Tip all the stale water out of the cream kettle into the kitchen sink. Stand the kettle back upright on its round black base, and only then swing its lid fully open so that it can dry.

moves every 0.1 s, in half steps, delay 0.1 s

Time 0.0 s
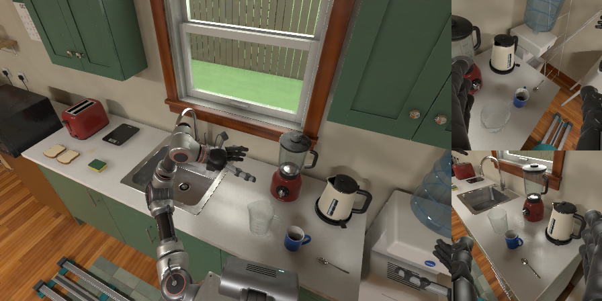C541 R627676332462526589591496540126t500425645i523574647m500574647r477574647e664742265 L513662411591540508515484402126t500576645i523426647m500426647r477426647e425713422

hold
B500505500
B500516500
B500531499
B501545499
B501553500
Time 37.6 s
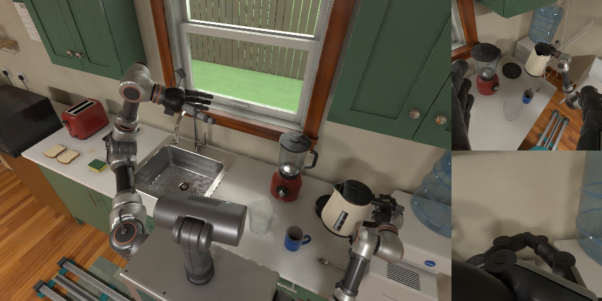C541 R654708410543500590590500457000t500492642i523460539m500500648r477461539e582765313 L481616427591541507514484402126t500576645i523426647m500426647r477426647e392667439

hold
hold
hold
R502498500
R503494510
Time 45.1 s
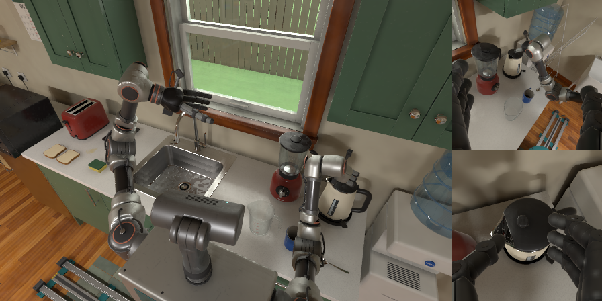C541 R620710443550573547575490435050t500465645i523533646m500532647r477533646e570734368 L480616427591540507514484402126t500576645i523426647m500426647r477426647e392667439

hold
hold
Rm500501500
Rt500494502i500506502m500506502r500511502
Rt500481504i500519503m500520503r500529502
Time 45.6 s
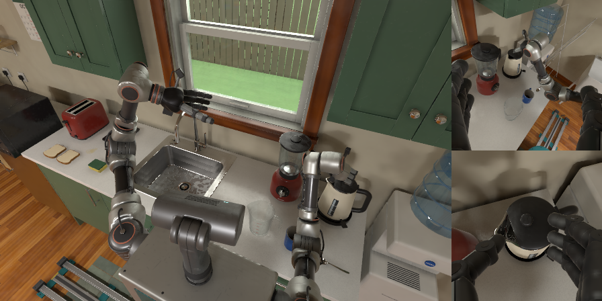C541 R619709443549574545575490435050t500465645i523533647m500533647r477533646e569732369 L480616427591540507514484402126t500576645i523426647m500426647r477426647e392667439

Rt500468502i500527502m500528502r500548496
Rt500468499i500533498m500534498r500555483
Rt500474496i500524497r500536485
Rt500486497
Rt500492498r500510493
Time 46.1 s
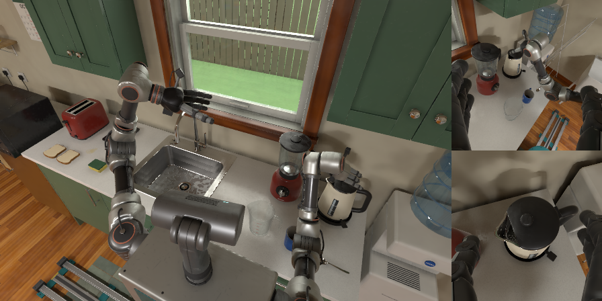C541 R619709443549574545575490435124t500429646i523571647m500571648r477594636e569732369 L480616427591540507514484402126t500576645i523426647m500426647r477426647e392667439

Rt500497499r500508494
Rt500501500i500498500m500498500
R504506504t500508500i500492500m500492500
R507516507t500511500i500489500m500489500
R511528511t500510499i500489499m500490499
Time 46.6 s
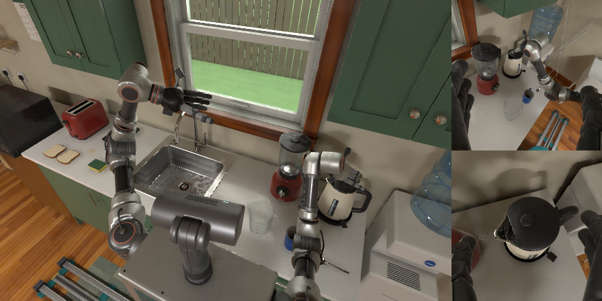C541 R620710444550574545575490435120t500430646i523568647m500568647r477602629e569732369 L480616427591540507514484402126t500576645i523426647m500426647r477426647e392667439

R516534514t500508499i500490499m500490499
R513528513t500507499i500489499m500489499
R509520509t500506500i500488500m500488500
R504510504t500507499i500487500m500487500
Rt500507499i500487500m500487500
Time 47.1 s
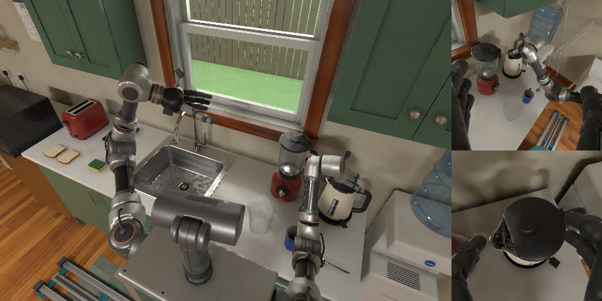C541 R623717447549574545575490435091t500442645i523550646m500550646r477603629e569734368 L480616427591540507514484402126t500576645i523426647m500426647r477426647e392667439

Rt500508500i500488500m500488500
Rt500509500i500489500m500489500
Rt500510500i500495500m500495500
Rt500511500i500496500m500495500
Rt500510500
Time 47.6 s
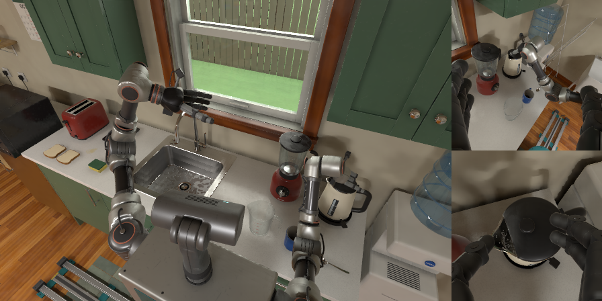C541 R623717447549574545575490435065t500453645i523535646m500536646r477603629e569734368 L480616427591540507514484402126t500576645i523426647m500426647r477426647e392667439

R498500500t500511500m500498500
Rt500505500i500495500m500495500r500499500
Rt500501500i500499500m500499500r500500499
Rt500502500i500499500m500499500r500500499
Rt500503500i500501500m500502500
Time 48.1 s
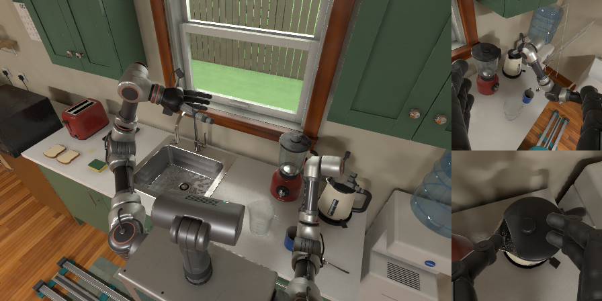C541 R623717447549574545575490435051t500462645i523532646m500531647r477601630e569734368 L480616427591540507514484402126t500576645i523426647m500426647r477426647e392667439

R502502502t500505500i500496500m500496500r500501500
R504506504t500505500m500496500
R507510507t500505500
R509516509t500503500
R511520511t500507498i500495499m500495499r500497502
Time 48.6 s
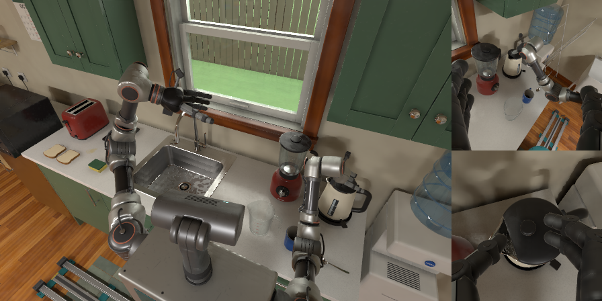C541 R624719448549574545575490435043t500468645i523528646m500528647r477603629e569734367 L480616427591540507514484402126t500576645i523426647m500426647r477426647e392667439

R513520511500498500500t500502500i500499500m500499500r500499500
R513520511i500501500m500501500r500501499
R511520511
R509518509
R509512505
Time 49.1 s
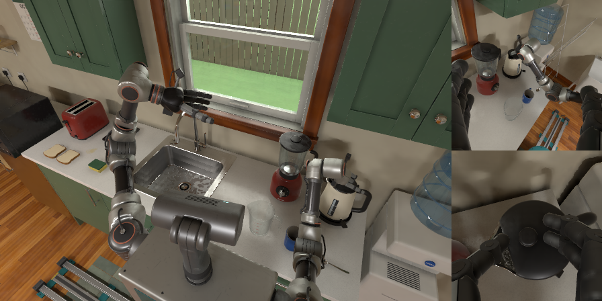C541 R627725451549574545576490435040t500470645i523528646m500528646r477603629e570735367 L480616427591540507514484402126t500576645i523426647m500426647r477426647e392667439

R504506504
R502502502
hold
Rt500503500i500498500m500498500
Rt500505500i500496500m500496500
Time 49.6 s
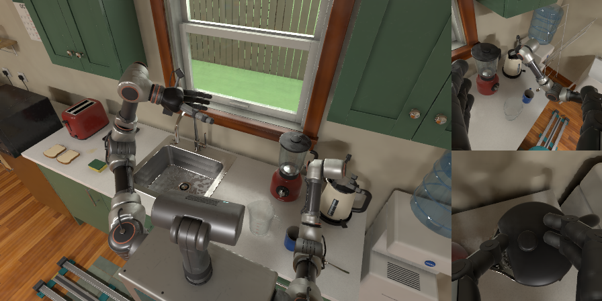C541 R628726452549574545576490435040t500470645i523528646m500528646r477603629e570735366 L480616427591540507514484402126t500576645i523426647m500426647r477426647e392667439

Rt500505500m500496500
Rt500505500i500496500m500496500
Rt500505500i500496500m500496500
Rt500505500i500496500m500496500
Rt500505500i500496500m500496500
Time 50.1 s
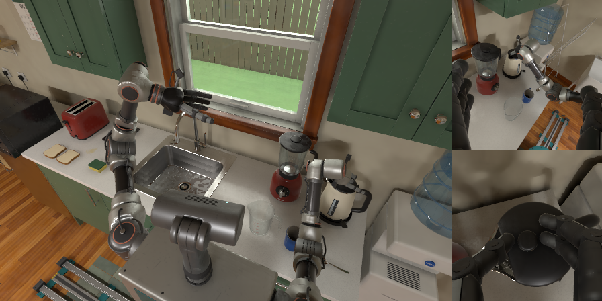C541 R628726452549574545576490435028t500477645i523522646m500522646r477603629e570735366 L480616427591540507514484402126t500576645i523426647m500426647r477426647e392667439

Rt500505500i500496500m500496500
Rt500505500i500496500m500496500
Rt500503500i500496500m500501500
Rt500500499i500496501m500501500
Ri500496501
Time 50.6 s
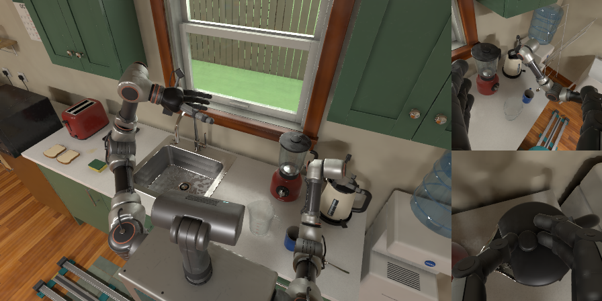C541 R628726452549574545576490435021t500481645i523517646m500520647r477603629e570735366 L480616427591540507514484402126t500576645i523426647m500426647r477426647e392667439

Ri500495500
Ri500494500
Ri500494499
Rt500499501i500494500
R502494498505500506500i500495500
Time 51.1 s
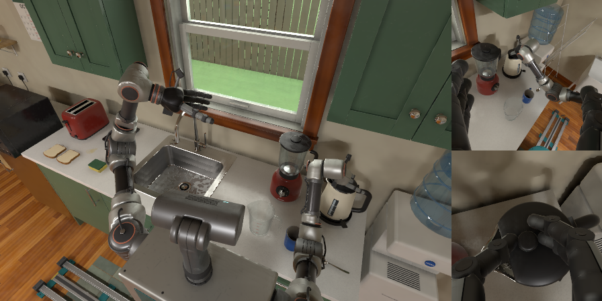C541 R628726452549574545576490435023t500480645i523509647m500521647r477603629e570735366 L480616427591540507514484402126t500576645i523426647m500426647r477426647e392667439

R504488498509500511500i500499500m500499500
R508482495514500517500t500507498i500496498m500494499r500497502e510494501
R511478493516500522500t500513495i500492496m500490497r500494505
R515476492519500526500t500516494i500490495m500488496r500494505
R517476492521500528500t500513495i500492496m500490497r500494505
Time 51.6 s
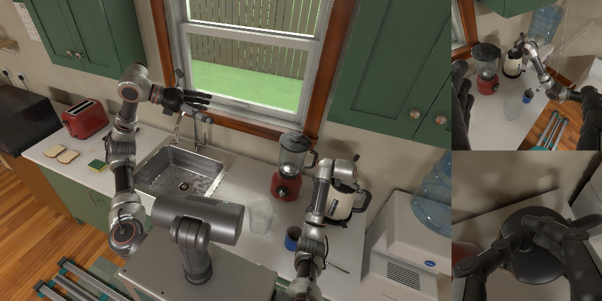C541 R630722451538575554576509435009t500487643i523502644m500514645r477599632e572734367 L480616427591540507514484402126t500576645i523426647m500426647r477426647e392667439

R519476490521500528500i500495498r500494505
R519478490521502528500t500495504i500506504m500503503r500506495
R521482490519504526500t500495505m500501503
R523484487519504526500t500497504i500507504
R523484487519502526500t500501502m500497501
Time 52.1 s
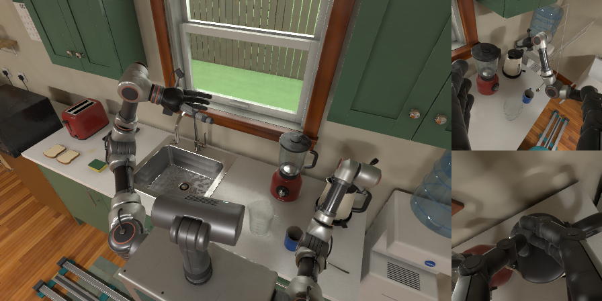C541 R635716448520570568568540439003t500490644i523502645m500511646r477601631e573731368 L480616427591540507514484402126t500576645i523426647m500426647r477426647e392667439

R525486487519504526500t500503501m500496500
R527490487519504528500t500504500m500495500
R527492487519504528500t500502499i500499499m500498499
R527494487519506526500t500508496i500494497m500494497r500497503
R527498487519506526500t500513493i500490495m500490495r500494505
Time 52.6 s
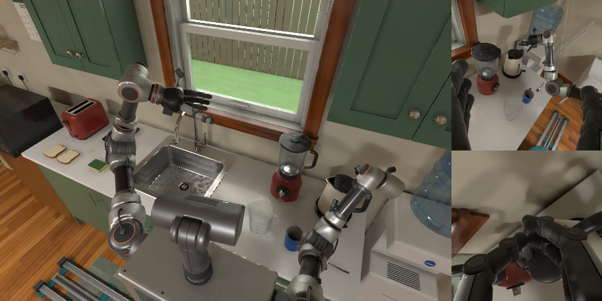C541 R642712445506559580552567447000t500492645i523503646m500508647r477602629e576728369 L480616427591540507514484402126t500576645i523426647m500426647r477426647e392667439

R527500487517506526500t500514493i500490496m500488495r500494505
R525500487517506526500r500494505
R521500488514504523500i500497499m500488495r500494505
R517502490510504517500r500493505
R513502495507504511500r500494504
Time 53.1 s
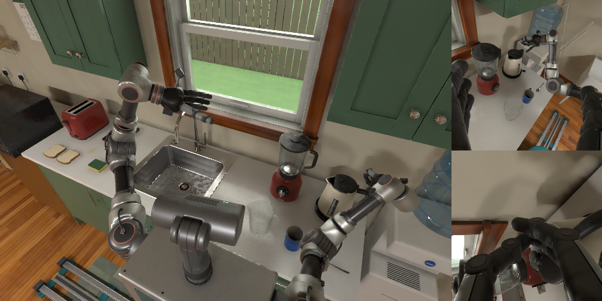C541 R648712442497546588532584457000t500496643i523493641m500508647r477594637e578726369 L480616427591540507514484402126t500576645i523426647m500426647r477426647e392667439

R508502497505502508500
Rr500496503
Rr500495503
Rr500496502
Rr500499500
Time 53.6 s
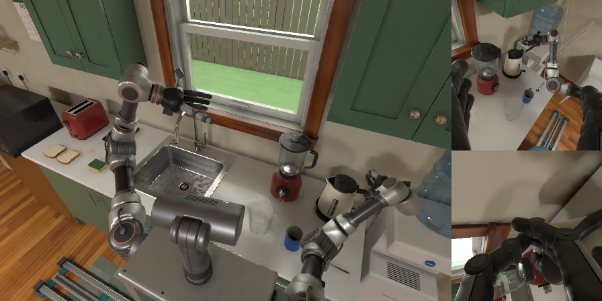C541 R649712441496544590527587459000t500496643i523493641m500508647r477586642e578726369 L480616427591540507514484402126t500576645i523426647m500426647r477426647e392667439

Rt500510495i500501501r500501499
R494498501495498494500t500501498i500510503m500496497r500505497
R486496500491498487500t500483501i500524505m500512500r500512492e500508496
R478494500486496477500t500475502i500537504m500520500r500513491
R470492501483494472500t500476502m500522501r500511492
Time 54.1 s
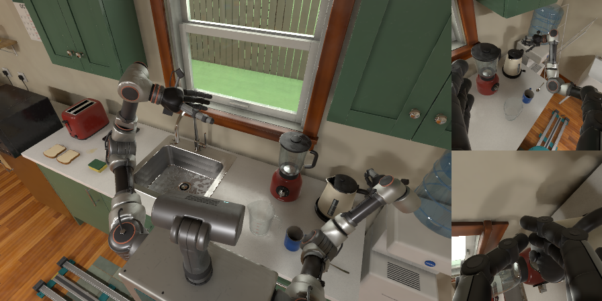C541 R647712441499548587533583455005t500489644i523507645m500513646r477593637e578726368 L480616427591541507514484402126t500576645i523426647m500426647r477426647e392667439

R468492501481494470500t500480500i500520500m500516500r500508494
R468494501481494470500t500488500
R468496501481494472500
R470498505479494472500i500501500
R471504507479494470500
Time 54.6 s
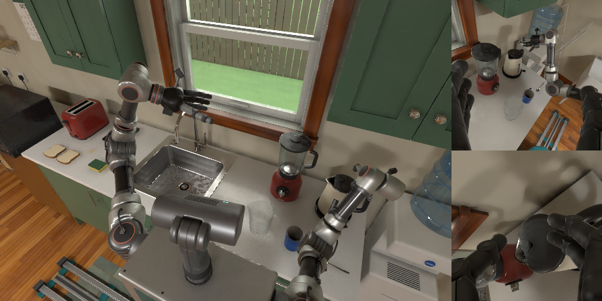C541 R639710441510563577557560444048t500466645i523533646m500532646r477602629e576729368 L480616427591540507514484402126t500576645i523426647m500426647r477426647e392667439

R469508509479496470500
R469508509479496472500
R469508509479496472500t500502500i500498500m500498500
R469510509479496472500t500504499m500497500r500499501
R471514511479498472500t500502500m500498500r500501500
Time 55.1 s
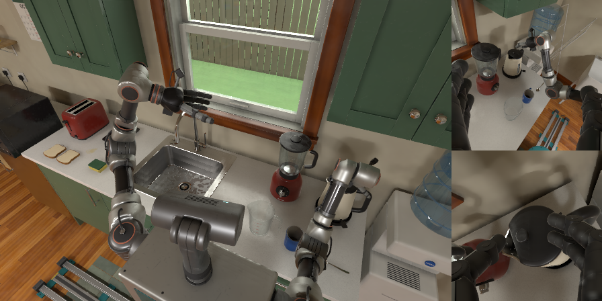C541 R631713444526572564572530437048t500466645i523532646m500532646r477603629e573732368 L480616427591540507514484402126t500576645i523426647m500426647r477426647e392667439

R475522513477498472500t500504500i500497500m500497500r500499501
R479526514477498472500t500508499i500493499m500494499r500495505
R484530516479500472500t500501500i500500501m500499500r500499500e501514490
R488530515483500476500t500505499i500497499m500496499r500501499
R498528514488500485500t500498501i500500501m500501501r500504497
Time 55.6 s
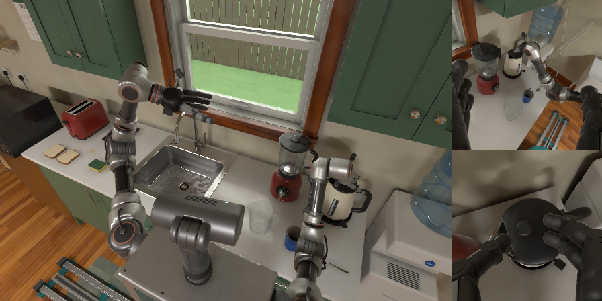C541 R625719447545575548576496435038t500472644i523528646m500528646r477599632e571735366 L480616427591540507514484402126t500576645i523426647m500426647r477426647e392667439

R505524513495500492500
R509522513
R511520511t500499500
R511514509
R507510507r500502498
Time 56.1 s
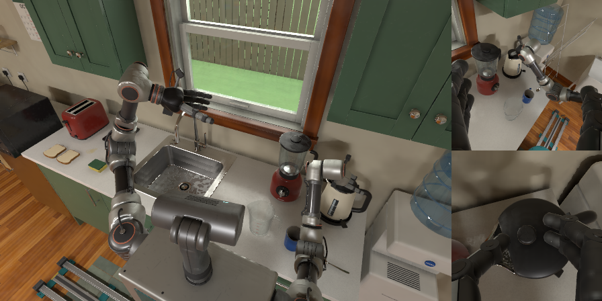C541 R627725450549574545575490435040t500470645i523528647m500528647r477601631e572736365 L480616427591540507514484402126t500576645i523426647m500426647r477426647e392667439

R502504504
hold
Rt500503500i500496500m500496500r500502498
Rt500505500i500494500m500494500
Rt500505500i500494500m500494500
Rt500505500i500494500m500494500r500502498
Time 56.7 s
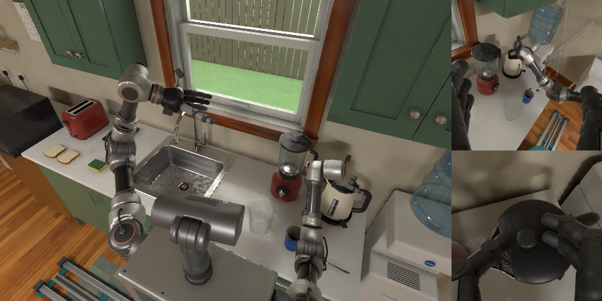C541 R628726451549574546575490435035t500472645i523525647m500526647r477601631e572736365 L480616427591540507514484402126t500576645i523426647m500426647r477426647e392667439

Rt500505500i500494500m500494500
Rt500505500i500494500m500494500
Rt500505500i500494500m500494500
Rt500505500i500494499m500499499
Rt500505500i500494499
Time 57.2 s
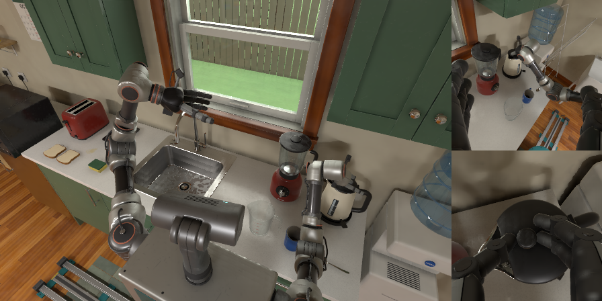C541 R628726451549574546575490435022t500479645i523516647m500519648r477600632e572736365 L480616427591540507514484402126t500576645i523426647m500426647r477426647e392667439

Rt500500499i500494500
Rt500499500
Ri500495500
Ri500494500m500499500
R500500500t500505499i500497499m500496499r500502498
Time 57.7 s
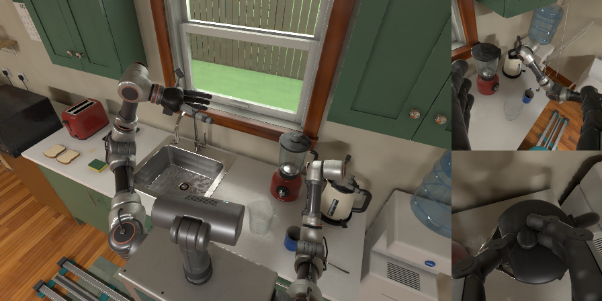C541 R628726451549574546576490435022t500480645i523509647m500520647r477600632e572736365 L480616427591540507514484402126t500576645i523426647m500426647r477426647e392667439

Rt500509497i500496497m500493498r500498502
R500500500500500502500t500507497m500494498r500494504
R502496498503500506500t500507498i500498499m500493498r500493505
R506488497507500509500i500499500m500492498r500494505
R510482495514500517500r500493504
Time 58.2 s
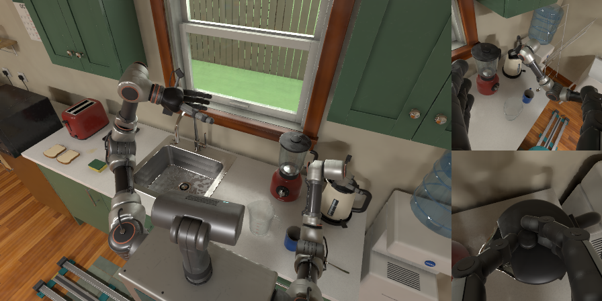C541 R628726451548575546576492435019t500483644i523503644m500519647r477594636e572736365 L480616427591540507514484402126t500576645i523426647m500426647r477426647e392667439

R511476493518500522500r500493504
R515476492519500526500r500493504
R517476490521500528500t500507498i500499500r500493504
R519476490521502528500r500493504
R521478490521502526500t500508497i500498499m500491497e512490501
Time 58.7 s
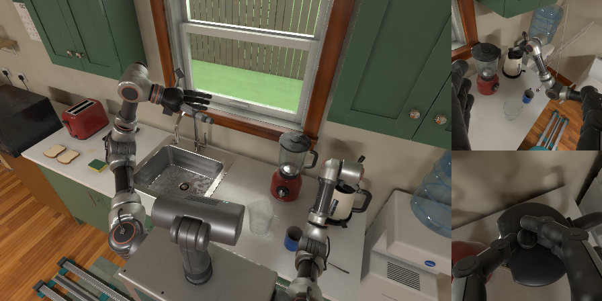C541 R631720450532574559575519436018t500483645i523502644m500519647r477584642e573734367 L480616427591540507514484402126t500576645i523426647m500426647r477426647e392667439

R523480487519502526500t500510496i500497498m500489496r500496501
R523484487519504526500t500511496i500496499m500487496r500498501
R525486487519504526500t500512495i500496498m500486495r500498501
R527486485519504526500t500512495m500485495
R527488485519504526500t500513495i500497499r500499500
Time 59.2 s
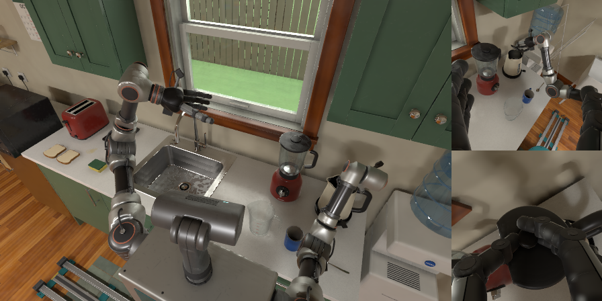C541 R636715447515567572564549441017t500484644i523498643m500519647r477579645e575731367 L480616427591540507514484402126t500576645i523426647m500426647r477426647e392667439

R527492485519504526500m500484494
R529494485519506528500
R529496485517506528500
R529500485517506526500
R527502487517506524500
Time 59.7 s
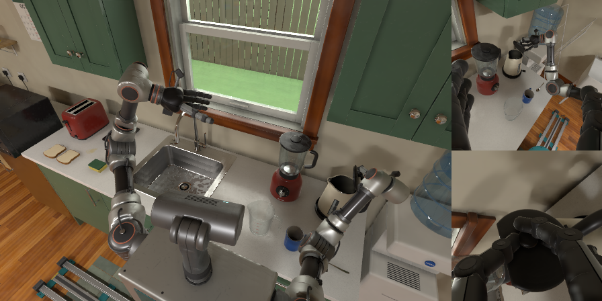C541 R643712443502555583545574450016t500485644i523496642m500519647r477577645e577728368 L480616427591540507514484402126t500576645i523426647m500426647r477426647e392667439

R523504489512504521500
R517506490510504517500
R511506493507504511500
R508504495503502506500
R504504498500500502500
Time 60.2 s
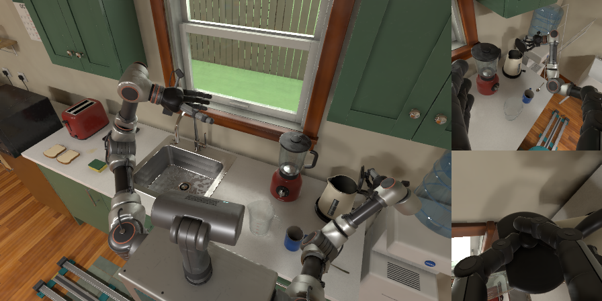C541 R649712441497544590528587458016t500485644i523495642m500518647r477578645e579727368 L480616427591540507514484402126t500576645i523426647m500426647r477426647e392667439

hold
hold
Rt500506498m500492497
Rt500499500m500499500
R502502500i500501500m500501500
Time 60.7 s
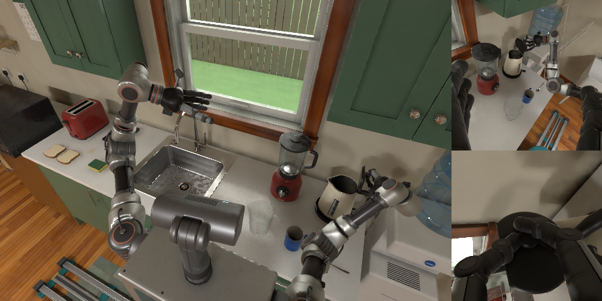C541 R649712441497543590527587459016t500485644i523495642m500518647r477578645e579727367 L480616427591540507514484402126t500576645i523426647m500426647r477426647e392667439

Rt500499500i500502500m500502500
Rt500499500i500503501m500503500
Rt500498500i500504501m500503500
Rt500492500i500516503m500508500r500510495
Rt500488499i500524503r500514492
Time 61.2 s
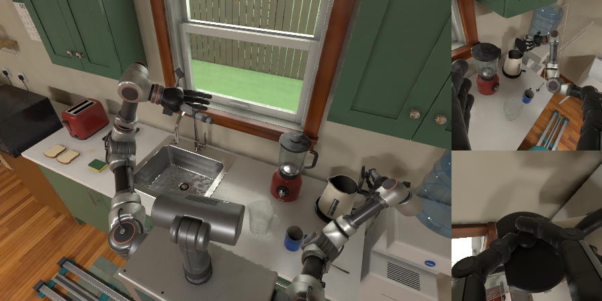C541 R649713441497544590527587459023t500481645i523498642m500521647r477578645e579727367 L480616427591540507514484402126t500576645i523426647m500426647r477426647e392667439

Rt500488499i500522503m500504499r500514492
Rt500495500i500515502m500500499r500513492
Rt500501500m500498500r500510493
Rr500509493
Rt500503500m500499500
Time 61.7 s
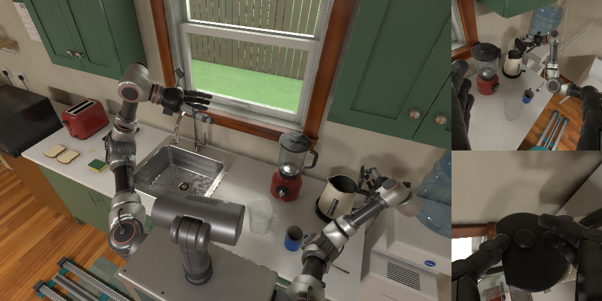C541 R649713440497544590527587459038t500470645i523523646m500526646r477597634e579727367 L480616427591540507514484402126t500576645i523426647m500426647r477426647e392667439

Ri500501500
R502500498
R504500498
R506500497
R508498497
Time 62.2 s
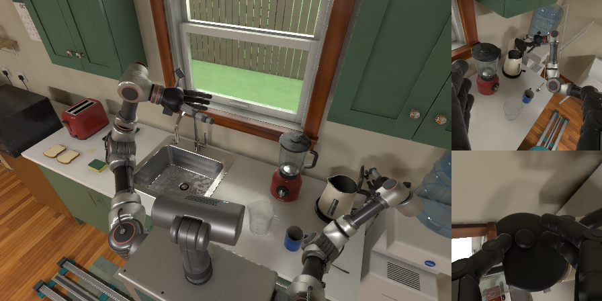C541 R650713440497544590527587459034t500473645i523525646m500525646r477602630e579727367 L480616427591540507514484402126t500576645i523426647m500426647r477426647e392667439

R508498495t500497500i500503500m500503500
R505496491
R506494483
R509490475
R509486467500500496500t500495500i500506500m500505500
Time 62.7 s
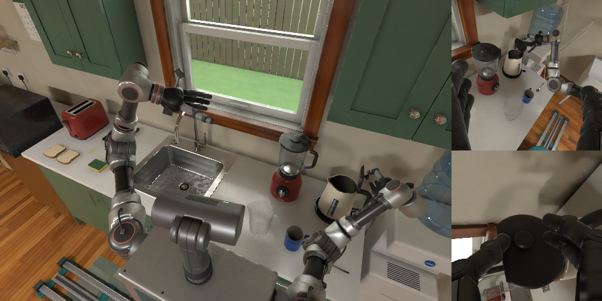C541 R651712438497544590527587459039t500471645i523527646m500528647r477602630e581727367 L480616427591540507514484402126t500576645i523426647m500426647r477426647e392667439

R503486457497502488500t500489500i500511500m500511500
R497488450494504481500t500485500i500516500m500515500e498526484
R490490447491504475500t500483500i500516500m500516500
R486490445491504471500t500488500
R486492441491504469500
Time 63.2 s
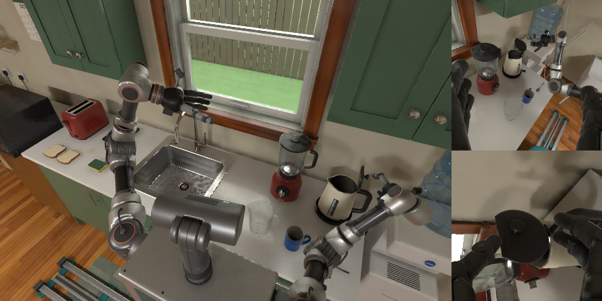C541 R652708426505547588538581454066t500458645i523542647m500542647r477602630e581731363 L480616427591540507514484402126t500576645i523426647m500426647r477426647e392667439

R486494441490504467500
R486494441490504467500
R486494441490504467500
R486492441490504467500
R486492445491504469500
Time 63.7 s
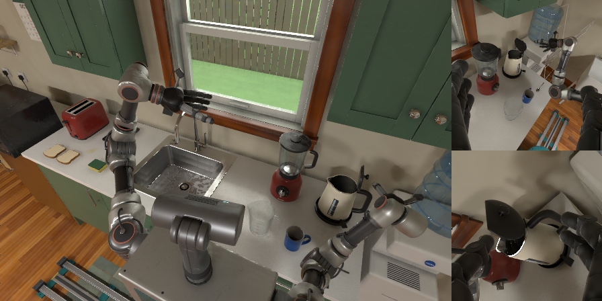C541 R648706409525550583557561445079t500451645i523548647m500548647r477602630e579742357 L480616427591540507514484402126t500576645i523426647m500426647r477426647e392667439

R486494449491504473500
R490496459493504477500e503528470
R493498473496502484500e503520475
R497500486497500492500
hold
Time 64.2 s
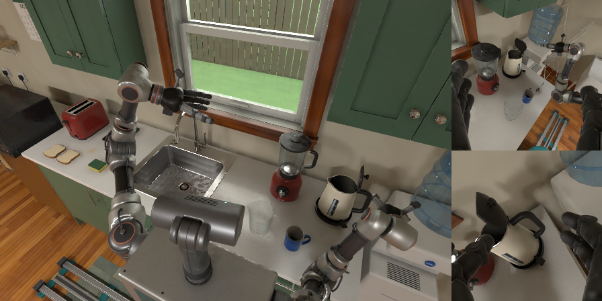C541 R645705397540548578568542439079t500451645i523548647m500548647r477602630e578750349 L480616427591540507514484402126t500576645i523426647m500426647r477426647e392667439

R500500500500500500500
hold
hold
hold
hold
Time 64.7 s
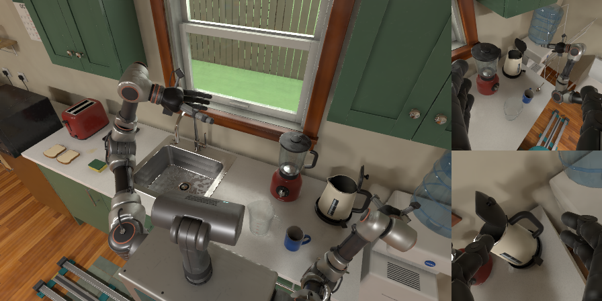C541 R645705396540548578568541439079t500451645i523548647m500548647r477602630e578750348 L480616427591540507514484402126t500576645i523426647m500426647r477426647e392667439

hold
hold
hold
hold
hold
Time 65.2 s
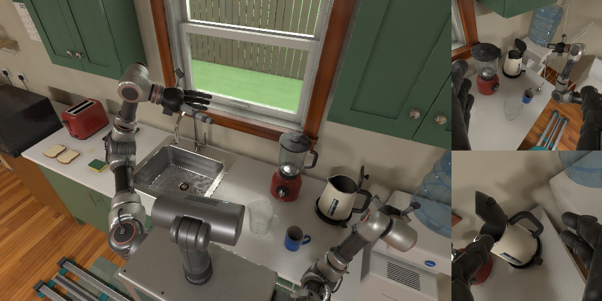C541 R645705396540548578568541439079t500451645i523548647m500548647r477602630e578750348 L480616427591540507514484402126t500576645i523426647m500426647r477426647e392667439

done
